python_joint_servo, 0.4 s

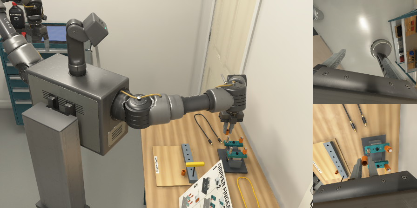R joints 95 49 -112 69 -74 10 77, 567 -495 183, 0 0 -100, 56 -83 -1, 18. L joints 1 137 -7 116 -60 38 124, 346 530 445, 0 0 -100, 0 -100 0, 110. Torso joints 927. Base. Camera -740 -729 1201, 74 37 -57, 48 -87 6
right.servo_j([1.664, 0.854, -1.958, 1.212, -1.295, 0.173, 1.345])
right.gripper.move(0.018)
left.servo_j([0.010, 2.384, -0.121, 2.032, -1.053, 0.666, 2.159])
left.gripper.move(0.110)
torso.move(0.927)
base.move(0.000, 0.000, 0.000)

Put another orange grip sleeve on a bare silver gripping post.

right.servo_j([1.644, 0.817, -1.976, 1.108, -1.278, 0.196, 1.286])
right.gripper.move(0.000)
